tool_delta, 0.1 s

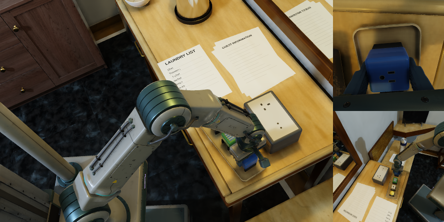R 88 1105 449, 0 100 0, -86 0 -51, 54. Camera 1152, -15 85 51, 99 17 0

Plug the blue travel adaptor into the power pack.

R500500497500500500490
